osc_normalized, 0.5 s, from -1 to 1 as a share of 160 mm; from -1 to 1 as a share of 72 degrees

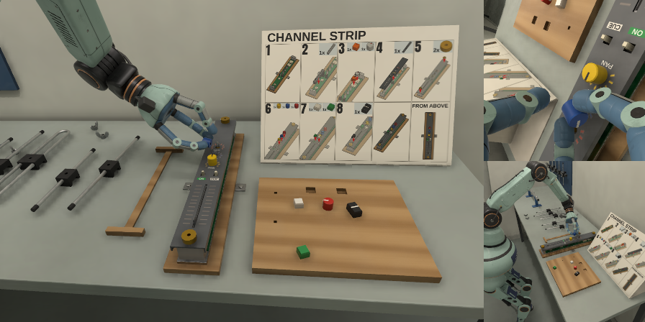R 483 73 86, 10 -82 -56, -6 56 -83, 22, tips 0 -23 147, 15 8 147, -15 8 147. Base. Camera -8 -227 404, 76 34 -56, 38 -92 -5

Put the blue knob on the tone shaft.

[-0.137, -0.350, 0.044, 0.203, 0.023, 0.004, 0.91, 0.000, 0.000, 0.000, 0.000, 0.000, 0.000, 0.000, 0.000, 0.000, 0.000, 0.000, 0.000]
